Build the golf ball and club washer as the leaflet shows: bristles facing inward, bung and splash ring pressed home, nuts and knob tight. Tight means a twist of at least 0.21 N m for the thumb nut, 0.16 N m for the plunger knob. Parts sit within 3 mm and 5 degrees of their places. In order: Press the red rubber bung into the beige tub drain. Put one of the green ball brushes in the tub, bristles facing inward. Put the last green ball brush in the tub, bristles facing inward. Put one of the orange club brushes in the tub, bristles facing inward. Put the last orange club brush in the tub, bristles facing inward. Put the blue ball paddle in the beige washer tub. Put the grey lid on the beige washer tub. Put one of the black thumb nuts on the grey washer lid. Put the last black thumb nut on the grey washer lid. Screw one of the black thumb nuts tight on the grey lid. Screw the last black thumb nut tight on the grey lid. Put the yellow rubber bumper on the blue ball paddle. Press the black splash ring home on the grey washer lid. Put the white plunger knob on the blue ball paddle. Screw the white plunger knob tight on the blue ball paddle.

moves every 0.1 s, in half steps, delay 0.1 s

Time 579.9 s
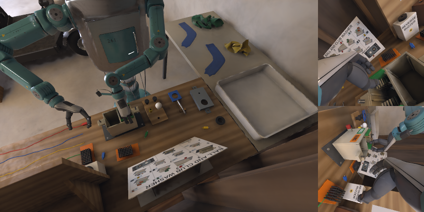C559 R402669323514571431599490511078t515500625i521594626m504593625e318607390 L457678338503600500452501588028t515475624i521432625m504431625e499621408

Re498512505
hold
Re499518507
Re498520510
R491506496506498503500i500499500 L500484500
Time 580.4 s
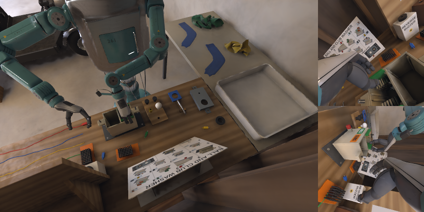C559 R402669323515571431599490511078t515500625i521594626m504593625e317611392 L457678338503600500452502588028t515475624i521432625m504431625e499621408

R479506486512496505500i499500500 L500460500
R474506480517494507500t500502500i500499500m500499500 L514440506
R472508481519492506500t500499500i500501500 L533432512
R475506482519492506500t500502500i500499500m500499500 L551436521e563466503
R475506482517492507500t500500499 L562442528
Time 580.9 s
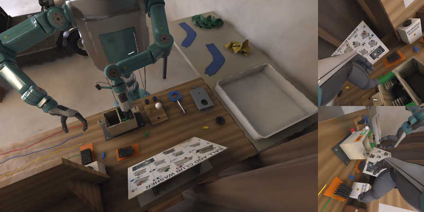C559 R395671319514581442599494515077t515501625i521594626m504593625e319611390 L463664341503600499452502588028t515475624i521432625m504431625e508615408

R475508482517492507500t500502500m500499500 L566446531
R474510484517494507500t500499500m499500500 L568448530
R480508488514496506500m499500500 L559456526
R486504490509496504500m500501500 L546466519
R492502493505498502500m501500500 L526480511
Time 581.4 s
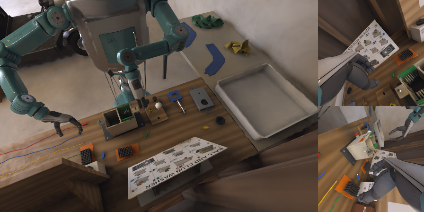C559 R390673315513588454598496520077t515501624i521593626m504592625e322615387 L478651348502600499452502588028t515475624i521432625m504431625e525610413

R496502497
hold
L500500500
hold
B501498500
B507491500
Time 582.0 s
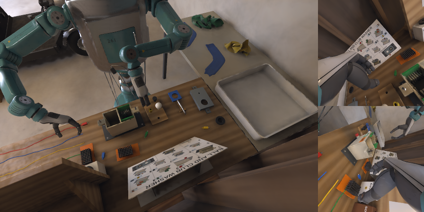C559 R389673315513589455598496520077t515501624i521593626m505592625e322616387 L479650348503600500452502588028t515475624i521432625m504431625e526609413

B516478499
B525466499
B530460499
B529460499
B525465499
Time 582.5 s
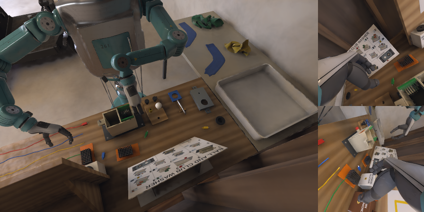C559 R379674298512589455598496520077t515501624i521593626m505592625e311616368 L469650331503600500452501588028t515475624i521432625m504431625e515609394

B517476500
B507490500
hold
hold
R517504507508498503500 B501499500
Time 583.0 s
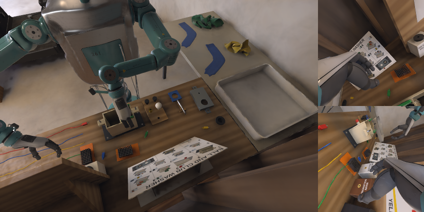C559 R374673290513589455598496520077t515501624i521593626m505592625e307616362 L464650323503600500452501588028t515475624i521432625m504431625e511609387

R531514507517494507500
R545516508523490510500
R555512514526488511500
R561512518528488510500
R558516515531490511500
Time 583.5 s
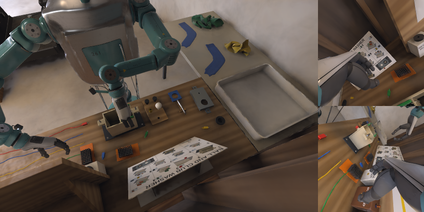C559 R382676292509595470597499525077t515501624i521593626m505592625e314622354 L464650322503600500452502588028t515475624i521432625m504431625e510609386

R557518513529490512500
R558516515527488513500
R549512515523490510500
R537508510517494507500
R519506506511498503500
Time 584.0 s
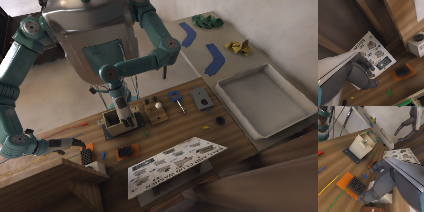C559 R397680298501600497594501535077t515501624i521593626m505592625e334628343 L464650322503600500452502588028t515475624i521432625m504431625e510609386

hold
R501500502500500500500
R500500500
hold
hold
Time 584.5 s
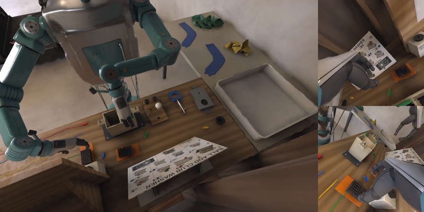C559 R399681298500600500593500536077t515501624i521593626m505592625e336628342 L464650322503600500452502588028t515475624i521432625m504431625e510609386

hold
hold
R498502501
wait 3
R501524502
R503552501
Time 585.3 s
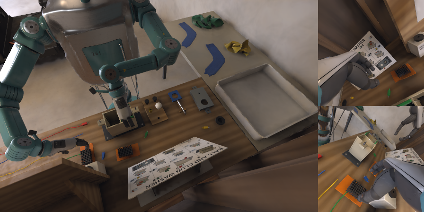C559 R399683298500600500593500536077t515501624i521593626m505592625e336629343 L464650322503600500452502588028t515475624i521432625m504431625e510609386

R501574502500498500500
R498582501
R498582501e522524504
R500572500
R501552497
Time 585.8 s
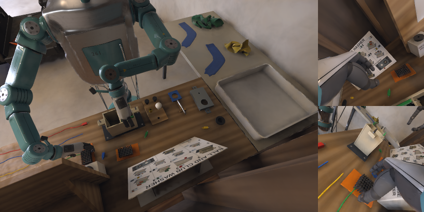C559 R399703298500600500593500537077t515501624i521593626m505592625e342636344 L464650322503600500452502588028t515475624i521432625m504431625e510609386

R500534500
R500516500
hold
hold
Rt500503500i500498500m500497500
Rt500508500i500492500m500491500
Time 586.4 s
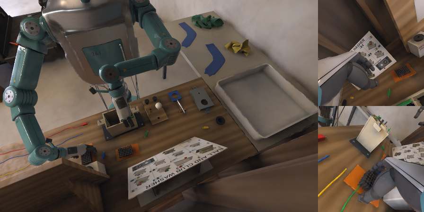C559 R399707298500600500593500537076t515501624i521593626m505592625e344638344 L464650322503600500452502588028t515475624i521432625m504431625e510609386

Rt500512500i500489500m500488500
Rt500512500i500489500m500488500
Rt500511500i500489500m500488500
Rt500510500i500488500m500488500
Rt500505500i500489500m499493500
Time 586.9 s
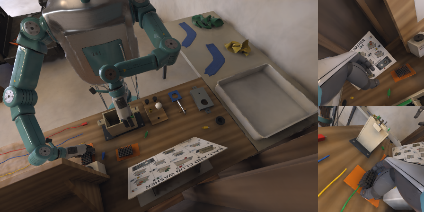C559 R399707298500600500593500537046t515516625i521577626m505576625e344638344 L464650322503600500452502588028t515475624i521432625m504431625e510609386

Rt500511499i500495499m500498499
Rt502525494i500488496m500495497
Rt503536489i499482494m500491496
Rt503533490i499480494
Rt502534489i499476493m500485496
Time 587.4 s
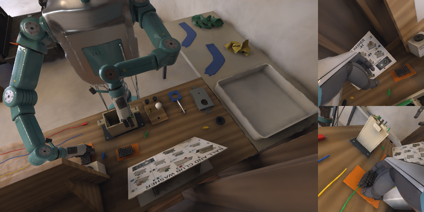C559 R399707298500600500593500537042t516518624i521575625m504575625e344638344 L464650322503600500452501588028t515475624i521432625m504431625e510609386

hold
hold
hold
R512490505 L494492505500506500500
R523478510 L487482514500512500500t500501500
R530464514 L482472523500518500500
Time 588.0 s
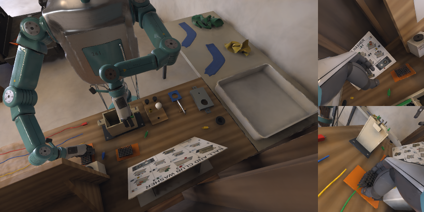C559 R400706299500600500593500537041t516518624i520575625m504574625e343637344 L463649323503600500455502589028t515475624i521432625m504431625e511608387

R530450514 L480466526501522502500i500499500m500499500
R522426516504500500500 L478464527501522502500
R511406521509502500500 L477464530501524502500t500501500i500499500
R501404540518504504500 L477464530500524500500
R494414562527506508500 L477464530500524500500t500501500i500499500m500499500
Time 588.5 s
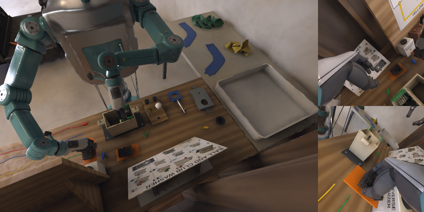C559 R406688304499600504593499535041t516518624i520574625m504574625e338631343 L457640330502600499473501596030t515476624i521431625m504431625e514605388

R492420572532508510500e469470501 L475464531501524502500
R492424576534508509500e471472501 L475466529501524502500t500501500i500499500m500499500
R491426579537508510500e472476503 L476464528501524502500
R489428578539508509500 L476462528501524502500t500501500m500499500
R493434573539508509500 L478464527501524502500
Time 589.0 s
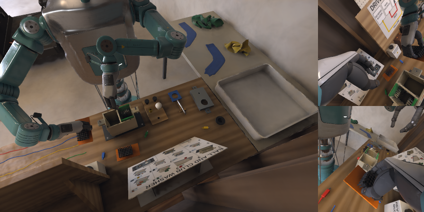C559 R403667325492594532596499529041t515518624i520574625m504574625e330625344 L451631338501600499495501600032t515477624i521430625m504429625e516601389

R499440568539508509500 L480468526501522502500
R507448557539510509500 L484474522500516500500
R514456544538510507500t501535489i500476494 L490480514500512500500e504484503
R524468533539510505500 L493490508
R532478526539510505500
